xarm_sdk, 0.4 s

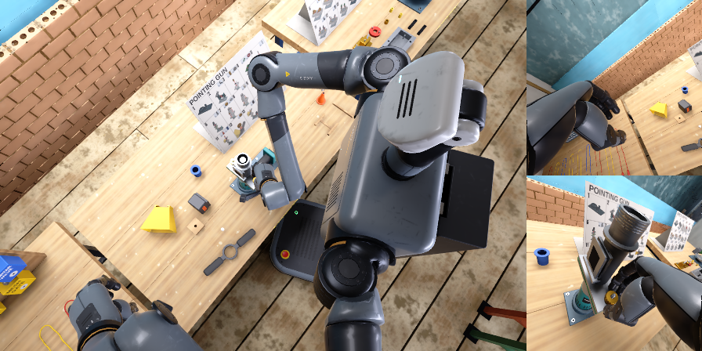R 343 -53 183, 16 5 -99, 33 -94 1, 27, tips 16 25 123, 25 69 124, 6 69 124, -13 40 66. L 471 369 659, 0 0 -100, -94 34 0, 32, tips 17 -23 124, 26 -71 125, 6 -71 124, -13 -40 66. Base. Camera 229 252 1302, 8 -28 -96, -96 -28 0
right.set_servo_cartesian([343.5, -52.7, 183.0, 179.7, -9.9, 19.2])
right.set_gripper_position(238)
right.move_thumb(16.3, 25.2, 123.1)
right.move_index(25.5, 68.6, 124.4)
right.move_middle(5.6, 68.6, 124.2)
right.move_ring(-13.1, 40.3, 65.5)
left.set_servo_cartesian([470.9, 368.6, 659.1, -179.9, -0.1, -110.0])
left.set_gripper_position(279)
left.move_thumb(17.0, -23.0, 123.7)
left.move_index(25.7, -71.4, 125.0)
left.move_middle(5.6, -70.7, 124.4)
left.move_ring(-13.1, -40.2, 66.4)
base.move(0.0, 0.0, 0.0)

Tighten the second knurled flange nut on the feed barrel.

right.set_servo_cartesian([346.6, -51.3, 184.5, 180.1, -10.4, 18.5])
right.set_gripper_position(198)
right.move_thumb(16.9, 26.9, 124.1)
right.move_index(25.3, 67.8, 124.5)
right.move_middle(5.6, 67.8, 124.2)
right.move_ring(-13.2, 40.3, 66.3)
left.set_servo_cartesian([470.6, 368.4, 659.3, -179.9, -0.1, -110.0])
left.move_thumb(17.0, -23.1, 123.7)
left.move_index(25.6, -71.9, 124.9)
left.move_ring(-13.2, -40.2, 66.5)
